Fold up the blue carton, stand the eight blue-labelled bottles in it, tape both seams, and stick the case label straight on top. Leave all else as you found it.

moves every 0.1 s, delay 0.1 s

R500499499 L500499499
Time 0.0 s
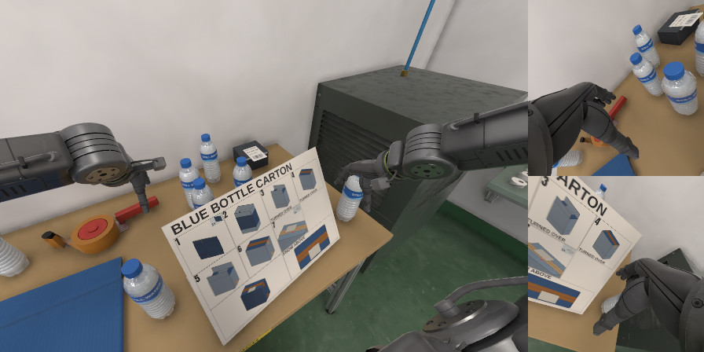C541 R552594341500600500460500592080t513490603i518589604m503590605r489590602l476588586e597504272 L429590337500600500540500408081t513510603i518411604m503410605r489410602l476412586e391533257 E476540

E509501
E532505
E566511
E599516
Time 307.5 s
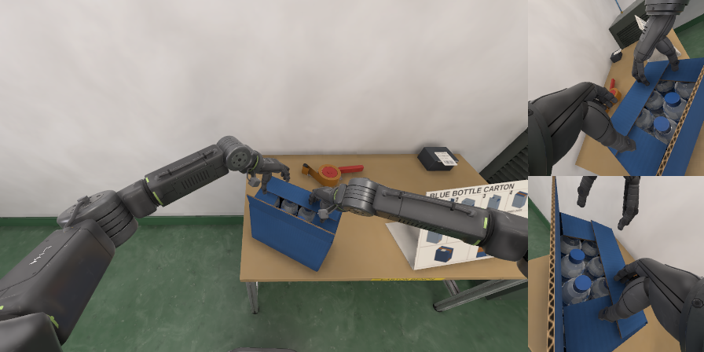C548 R540639341495600495467503594060t513506606i517577606m502581605r489581602l478578590e609576277 L508625356514599498416511447070t512502605i517420605m503419605r490419602l477419589e422587300 E501547

R509502502502469498500i500501499m502499501 L479486465
R508502501502473498500m502499501 L477497460501500498500
R505502501501479499500i500499500 L481502467
Rm502499501 L488503479
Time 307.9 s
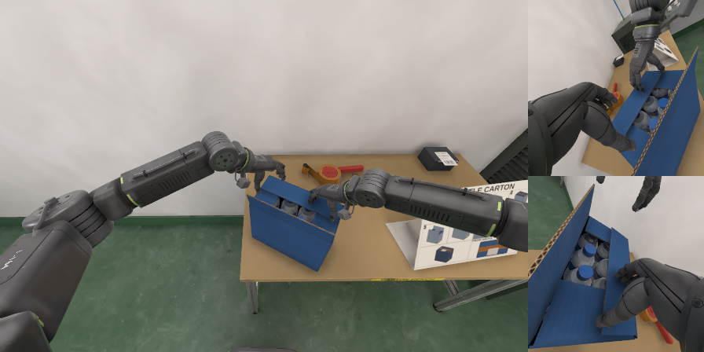C548 R543639342499600497436502577070t513498605i518581605m503581605r489581602l477581589e610571277 L502617348517599501417515447070t512502605i517419606m503419605r490419602l477419589e412585297 E501547

R501502499 L494502490
hold
hold
Rt499500499
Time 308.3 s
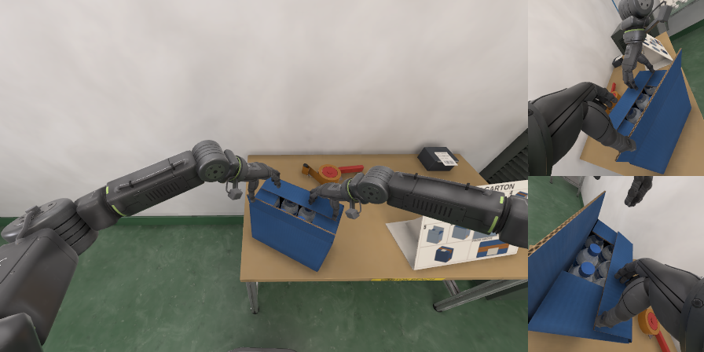C548 R544639342499600498428501570070t513498605i518581605m503580605r489581602l477581589e611570278 L499618343517598501417515447070t512502605i517419606m503419605r490419602l477419589e407586294 E501547

L500502499
L500514498
L501527498
L503530502499500500500
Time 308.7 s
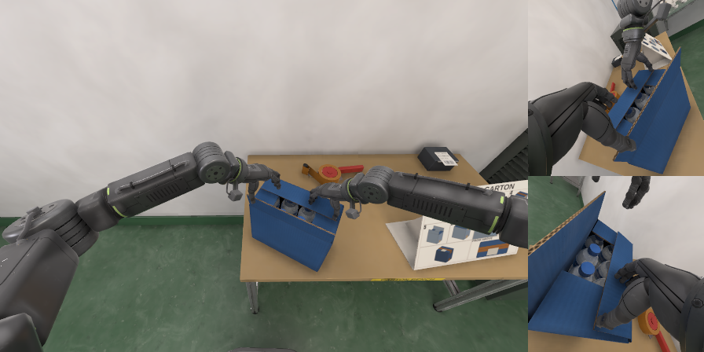C548 R544639342499600498428501570070t512498604i518581605m504581605r489581602l477581589e611570278 L500621342517598501417515447070t512502605i517419606m503419605r490419602l477419589e407586294 E501547

Rt500500501 L506525508499500501500
L510514515
L512507519499500502500
L514503523499500503500
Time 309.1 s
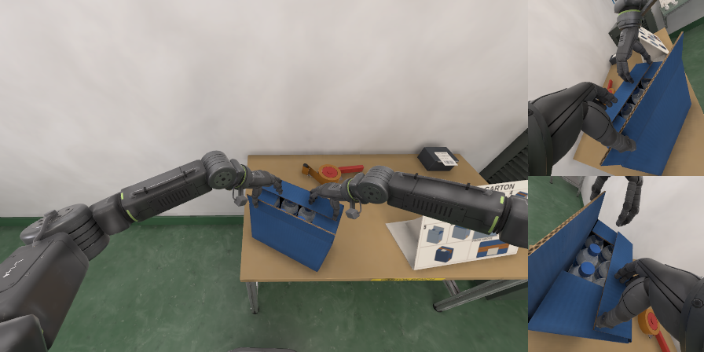C548 R544639342499600498428501570070t512498605i518581605m504581605r489581602l477581589e611570278 L502628346517599499416514447070t512502605i517419606m503419605r490419602l477419589e411590294 E501547

L515504525498500504500
L515510525497500505500
Rt501500499m501499501 L515515524497500505500t498495501
L513520522498500505500
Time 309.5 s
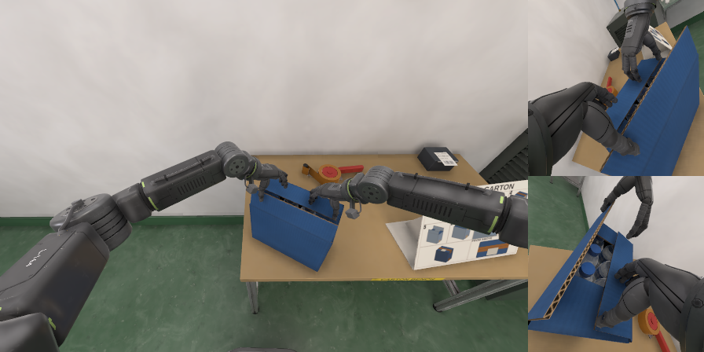C548 R544639343499600498428501570070t512498605i518581605m504581605r489581602l477581589e611570278 L507630354512599496416508446077t516509603i517419606m503419605r490419602l477419589e420589299 E501547

L511524519498501505500t495489502
L509527515498501504500t493486502
L506527510499501503500t492485502
L503521505500500502500t493485502
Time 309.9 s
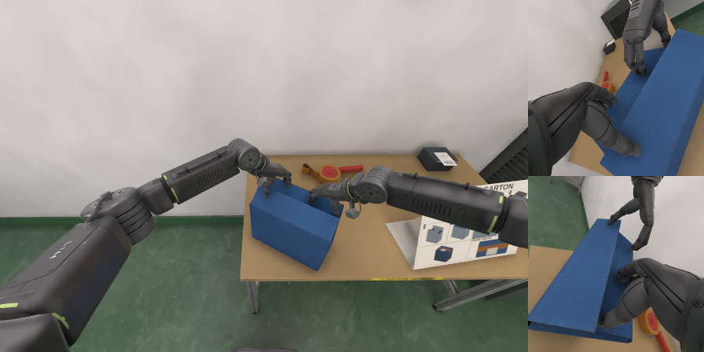C548 R544639343499600498428501570070t513498604i518581605m504581605r489581602l477581589e610570279 L510636360505599491415500447076t515508603i517419606m503419605r490419602l477419589e431588303 E501547

R500501499 L500510501t493485501
R500493498 L498494498502500498500t494484501
R500483498m500499500 L495481495503500497500t494484501
R500473497t500500501m500498500 L494469493503500496500t495485501e479491500
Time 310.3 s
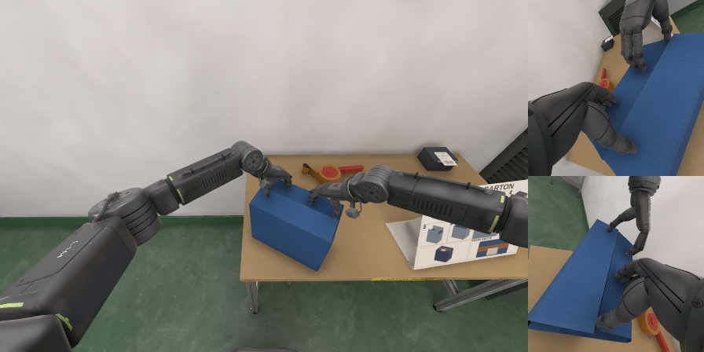C548 R544638342499600497428501570070t512498604i518581605m504581606r489581602l477581589e611570278 L510638360504600492415499447071t512503604i517419606m503419605r490419602l477419589e434589303 E501547

R500466496499501500500m499500500 L494462490503500496500e478488500
R499459496499506500500m499501500 L493457489502500496500e479485501
R497454495499511501500 L494453488502500496500t500497500
R495455496499513501500 L494456489t501501500
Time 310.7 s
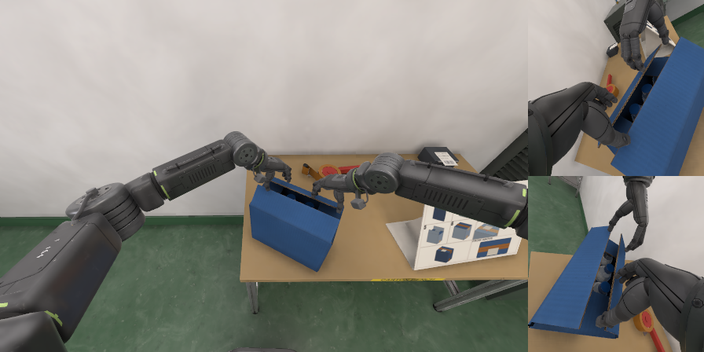C548 R544627341499600496431502572070t512498605i518581605m503580606r489581602l477581589e612566276 L509626357508600495416504446059t508491605i517419606m503419605r490419602l477419589e427585302 E501547

R495461497499512501500 L495462491501500498500t503508500
R497475497499508500500 L496476494t504510500
hold
R499496499
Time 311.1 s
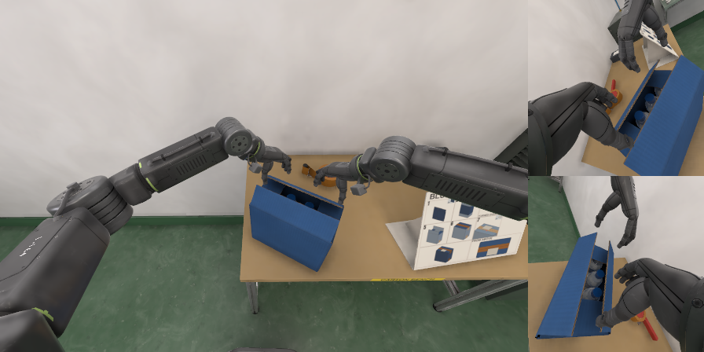C548 R543615340498600496440502580070t512498605i518581605m503581606r489581602l477581589e614561275 L507615355510599496416506446067t512499605i517419606m503419605r490419602l477419589e422581303 E501547

hold
L499499499
R500505498500498500500 L499505499
R500515499501495500500 L500514501
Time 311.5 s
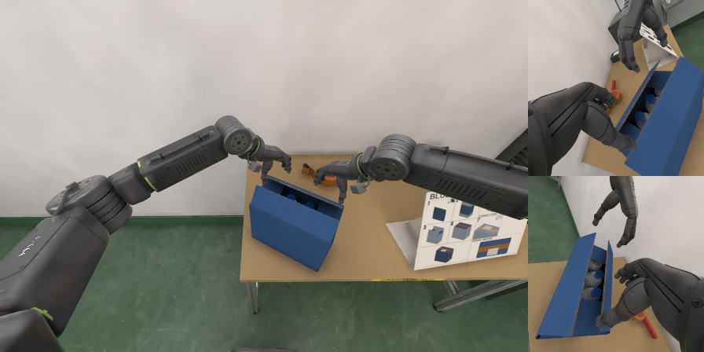C548 R543615340498600495440503580070t512498605i518581605m503581606r489581602l477581589e614561275 L507615355510599496416506446069t513501605i517419606m503419605r490419602l477419589e422581303 E501547

R500513499 L500512501
R499499499500501500500 L499498499
R498487498500504500500 L498488497500500499500
R498486498 L498487496
